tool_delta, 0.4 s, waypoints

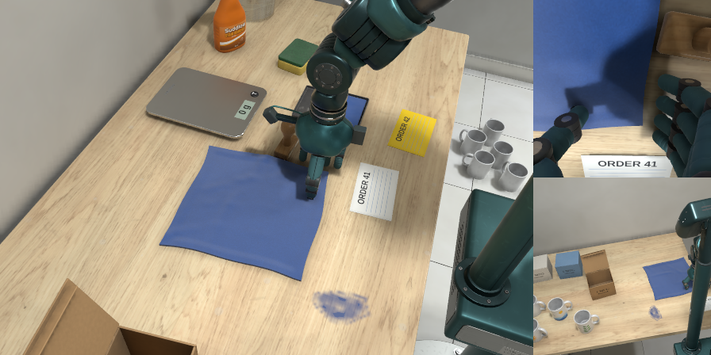R 122 691 625, 0 100 -1, 26 1 97, 69, tips 0 -45 145, 35 42 147, 12 42 147, -12 42 147, -35 42 146. Camera 1510, 3 75 66, 100 -4 0

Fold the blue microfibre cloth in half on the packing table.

R500495503500500500465t500527495i500488499m500487499r500487499l500488499
